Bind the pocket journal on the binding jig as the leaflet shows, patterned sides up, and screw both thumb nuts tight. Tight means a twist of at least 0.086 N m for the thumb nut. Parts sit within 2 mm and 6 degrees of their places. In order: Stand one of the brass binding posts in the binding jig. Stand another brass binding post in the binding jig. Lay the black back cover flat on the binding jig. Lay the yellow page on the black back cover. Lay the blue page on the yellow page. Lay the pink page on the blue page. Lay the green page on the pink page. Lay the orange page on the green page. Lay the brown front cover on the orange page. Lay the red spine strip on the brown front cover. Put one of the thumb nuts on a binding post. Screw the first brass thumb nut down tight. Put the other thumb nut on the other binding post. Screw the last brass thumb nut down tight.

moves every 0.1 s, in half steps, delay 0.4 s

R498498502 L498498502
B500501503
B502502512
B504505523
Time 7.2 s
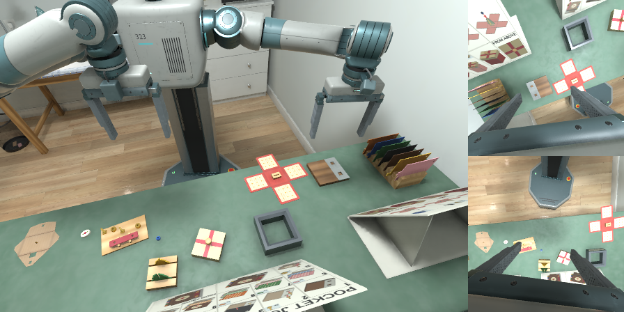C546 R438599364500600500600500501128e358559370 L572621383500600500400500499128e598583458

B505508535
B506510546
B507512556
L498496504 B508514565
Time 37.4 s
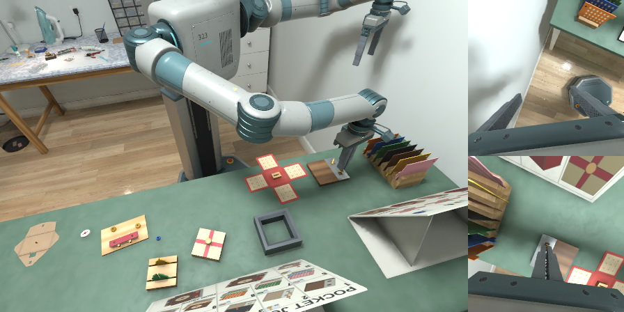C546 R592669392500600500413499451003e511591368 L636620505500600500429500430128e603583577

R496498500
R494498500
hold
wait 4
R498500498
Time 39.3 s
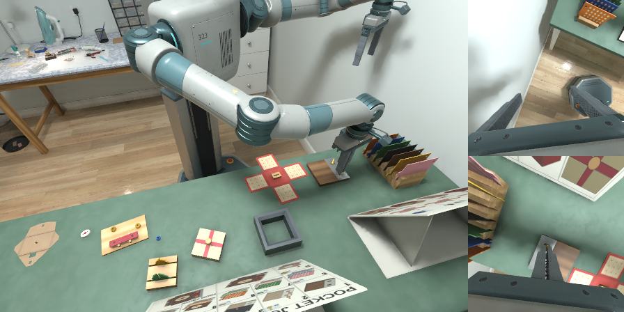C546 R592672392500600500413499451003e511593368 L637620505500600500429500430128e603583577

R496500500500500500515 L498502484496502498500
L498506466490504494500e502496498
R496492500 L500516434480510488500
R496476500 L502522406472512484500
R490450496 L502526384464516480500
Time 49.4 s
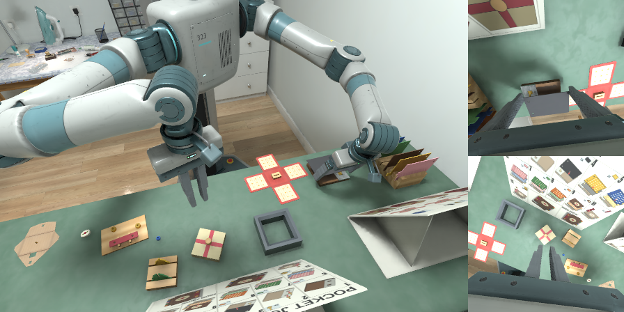C546 R477616326499600498416498446018e395567332 L582668384491593535403500475119e590596446

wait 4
L500498504
L500500504
L500502504
L500504504
L500506504
L500510504
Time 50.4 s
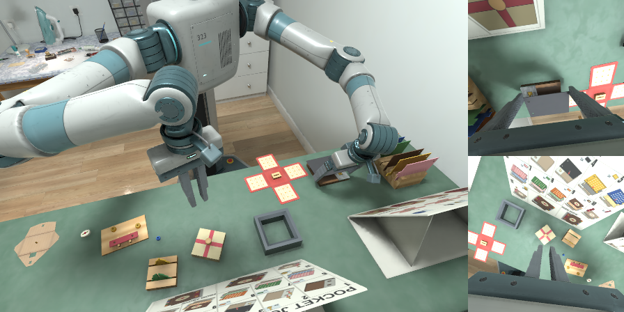C546 R477616325499600498416498446018e395567332 L582668384491593535403500475119e590596446

L500512504498500500500
L500516504494500500500
L500516504490500498500
L500518504488500498500
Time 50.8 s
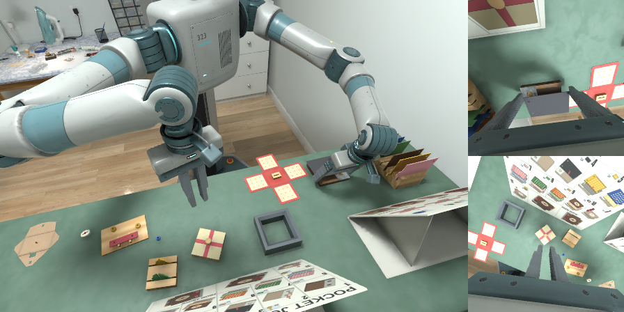C546 R477616325499600498416498446018e395567332 L582669384491593535403500475119e590597446

L498514502490500498500
L498510502492500498500
L500506502
hold
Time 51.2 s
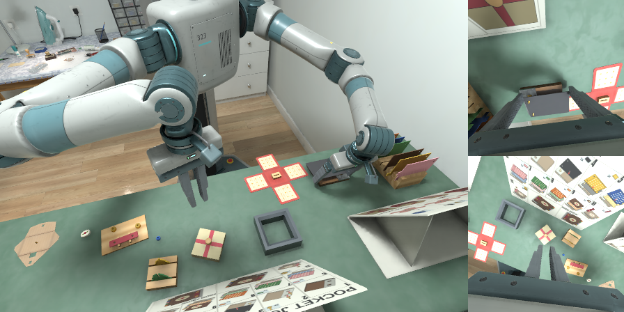C546 R477616325499600498416498446018e395567332 L582672384492595531403500475119e592599449

hold
hold
L500496502500500500514
hold
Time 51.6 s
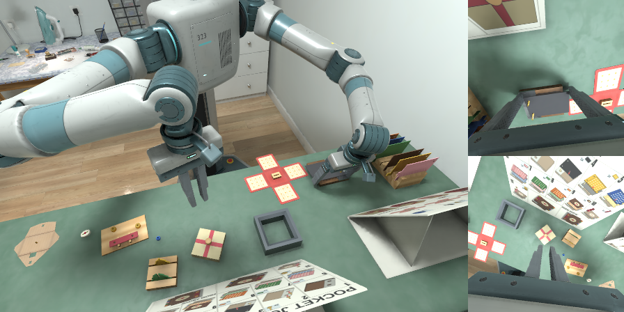C546 R477616325499600498416498446018e395567332 L582674384493596528403500475119e593600451

hold
L498498504
L498498504
L500490504
L502478504
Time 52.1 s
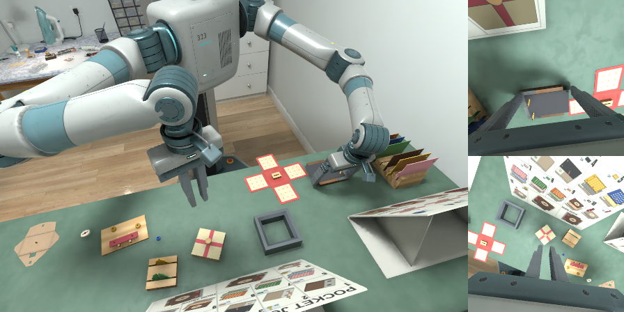C546 R477616325499600498416498446018e395567332 L582674384493596528403500475128e593600451

L504458502496500500500
L510442504494500498500
L524432506484500496500
L540428508476500494500
L556430510464500492500e564464576
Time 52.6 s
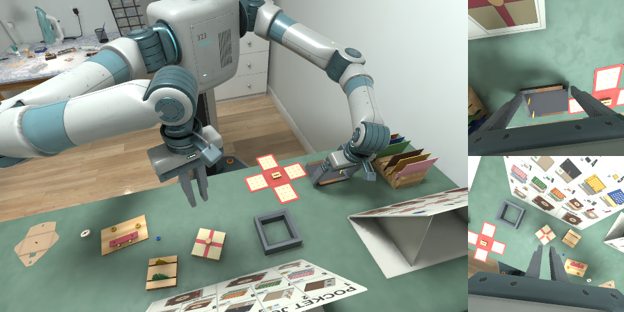C546 R477616325499600498416498446018e395567332 L582671384493596527403500475128e594598451

L564432510458500490500
L570432512454500490500
L572432512454500490500
L572432512454500490500
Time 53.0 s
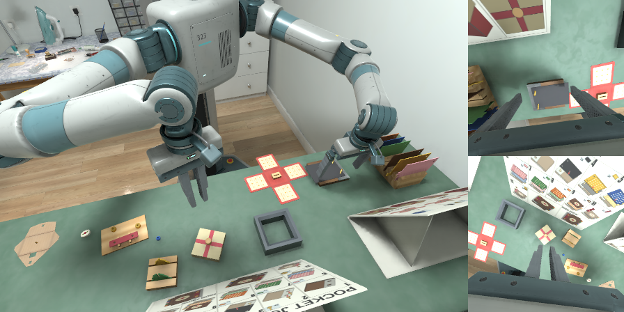C546 R477616325499600498416498446018e395567332 L587660385496599516403500475128e601593459

L572436512454500488500
L572446510452500488500
L572460512452500488500
L572476512452500490500
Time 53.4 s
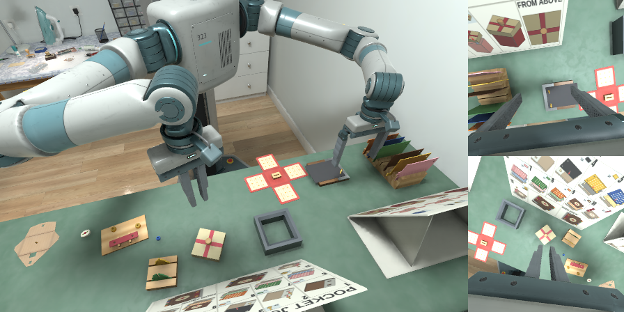C546 R477616326499600498416498446018e394567332 L599650386503600490403500475128e612589477

L572486512454500488500
L572492512454500488500
L572494512454500488500
L570494514452500488500e500536604
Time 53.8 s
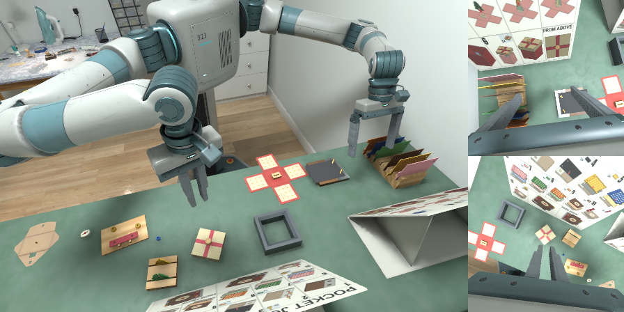C546 R477616326499600498416498446018e394567332 L610643388509593465403500475128e617590495

L570494514452500488500e496534602
L570492516452500488500
L570492516454500488500
L570492516454500488500
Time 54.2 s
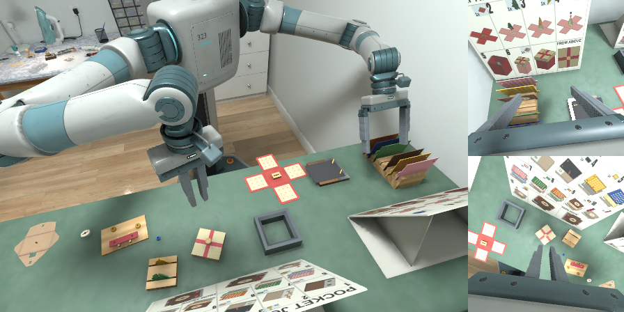C546 R477616326499600498416498446018e394567332 L622642389515580443403500475128e619596513

L566492516454500488500
L562496514458500490500
L552500510464500490500
L538510500474500494500
